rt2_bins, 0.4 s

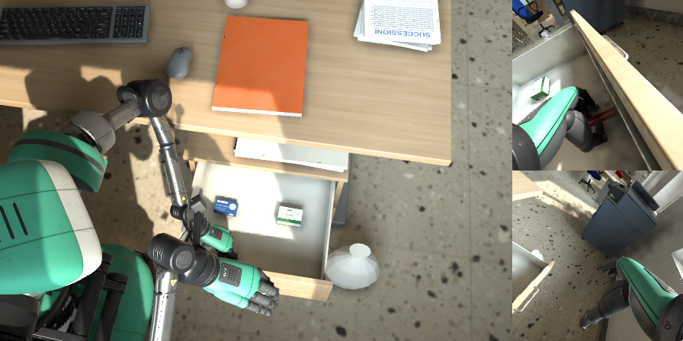R 555 14 555, 0 0 -100, 100 0 0, 96, tips 15 -12 123, 21 106 124, 4 106 125, -13 107 122, -28 104 102. L 430 228 10, -5 -24 -97, -100 -1 5, 10, tips 17 -29 107, 18 -65 108, 6 -43 75, -10 -40 66, -21 -39 60. Camera 635 -256 1577, -8 45 -89, 99 16 -1

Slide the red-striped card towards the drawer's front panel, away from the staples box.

0 128 128 128 128 128 128 0 128 128 128 128 128 128 128 128 128 128 128 128 128 128 128 125 129 119 128 128 128 228 128 128 128 128 128 128 128 128 128 128 128 128 128 128 128
